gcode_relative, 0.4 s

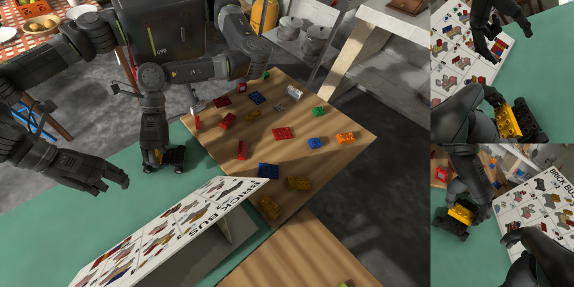R 510 -330 111, 0 0 -100, 54 84 0, 83, tips 15 -2 124, 24 96 126, 6 96 125, -10 40 66, -21 39 60. L 451 -192 63, 0 0 -100, -89 45 0, 57, tips 16 -10 124, 24 -83 125, 6 -83 126, -10 -43 56, -22 -42 51. Base. Camera 814 -164 592, -49 23 -84, 43 90 -1

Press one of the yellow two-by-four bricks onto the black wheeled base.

T1 G91 G1 X0.0 Y0.0 Z0.0 A0.0 B0.0 C0.0 S83.8
T2 G91 G1 X-0.6 Y-0.1 Z-2.1 A0.9 B-1.1 C-0.5 S42.3
